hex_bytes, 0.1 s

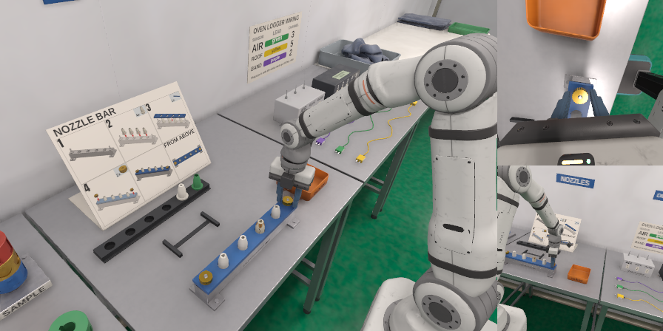R 138 638 671, 0 100 0, 90 0 -43, 37. Base. Camera 716, 3 61 79, 100 -4 0

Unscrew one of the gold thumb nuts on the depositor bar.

8008008007FD7FFADAA96800800800
